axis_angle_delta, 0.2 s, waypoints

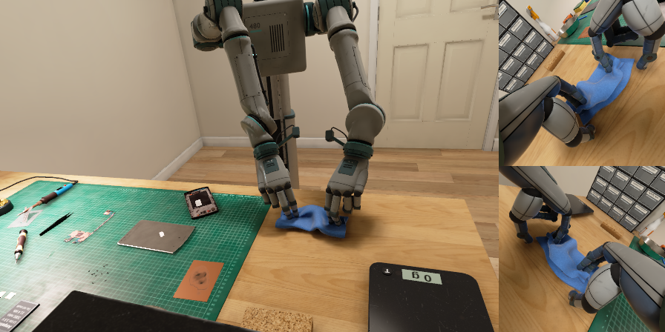R 633 -19 19, 5 20 -98, 100 -1 5, 41, tips 15 20 122, 24 76 123, 6 76 123, -9 32 79, -18 32 71. L 682 90 19, 1 1 -100, -76 65 0, 42, tips 15 -20 122, 23 -77 123, 7 -76 123, -9 -31 78, -18 -33 70. Camera 1307 -82 479, -90 -3 -44, 3 99 -13

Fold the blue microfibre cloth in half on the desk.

right position: 0.0 0.0 -0.2; rotation: 0.00 0.99 -0.10 0.2; gripper: 4.1; thumb: 0.0 -0.1 0.0; index: 0.0 -0.2 0.0; middle: 0.0 -0.1 0.0; ring: 0.0 0.0 -0.1; little: 0.0 0.0 0.1
left position: 0.0 0.0 -0.2; rotation: 0.26 0.96 -0.10 0.2; gripper: 4.0; thumb: 0.0 0.0 0.0; index: 0.0 0.3 0.0; middle: 0.0 0.1 0.0; ring: 0.0 0.0 -0.1; little: 0.0 0.1 -0.1
